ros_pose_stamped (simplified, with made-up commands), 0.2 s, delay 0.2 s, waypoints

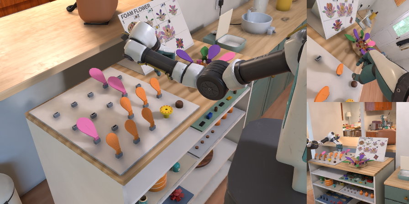R 533 -439 140, -12 1 -99, -18 -98 1, 15, tips 15 26 125, 16 69 125, 6 43 74, -10 40 66, -21 39 59. Base. Camera 109 551 774, 34 -73 -59, -91 -41 -2
pose: {position: {x: 0.5329, y: -0.4388, z: 0.1399}, orientation: {x: 0.994, y: -0.093, z: -0.060, w: 0.002}}
gripper: {position: 0.0152}
thumb: {thumb_x: 0.0152, thumb_y: 0.0256, thumb_z: 0.1247}
index: {index_x: 0.0156, index_y: 0.0685, index_z: 0.1253}
middle: {middle_x: 0.0061, middle_y: 0.0431, middle_z: 0.0738}
ring: {ring_x: -0.0097, ring_y: 0.0401, ring_z: 0.0659}
little: {little_x: -0.0210, little_y: 0.0394, little_z: 0.0593}
base: {forward: 0.0000, left: 0.0000, turn_left: 0.000}

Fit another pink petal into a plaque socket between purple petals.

pose: {position: {x: 0.5368, y: -0.4290, z: 0.1404}, orientation: {x: 0.993, y: -0.103, z: -0.057, w: 0.005}}
gripper: {position: 0.0161}
thumb: {thumb_x: 0.0153, thumb_y: 0.0257, thumb_z: 0.1247}
index: {index_x: 0.0155, index_y: 0.0681, index_z: 0.1252}
middle: {middle_x: 0.0060, middle_y: 0.0429, middle_z: 0.0736}
ring: {ring_x: -0.0099, ring_y: 0.0400, ring_z: 0.0652}
little: {little_x: -0.0215, little_y: 0.0393, little_z: 0.0589}
base: {forward: -0.0001, left: 0.0001, turn_left: -0.001}
